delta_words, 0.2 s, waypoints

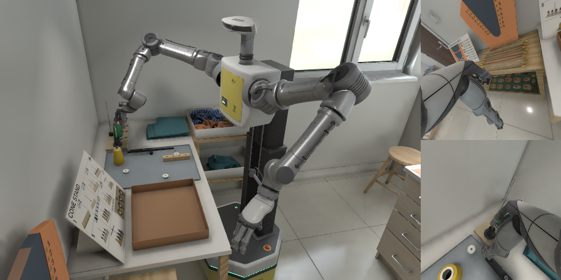R -503 766 1508, -28 94 -20, -60 0 80, 37, tips 13 14 134, 16 88 135, 7 47 80, -11 43 71. L 133 735 686, 0 100 0, 67 0 74, 104, tips 9 10 133, 25 -112 135, 6 -113 135, -11 -113 131. Base. Camera 948, 1 49 87, 100 -2 0

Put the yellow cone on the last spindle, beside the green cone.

R right 16 down 10 near 49 tipaway 0 open 1t500500500i500499500m500500500r500500499 L right 0 B500500500
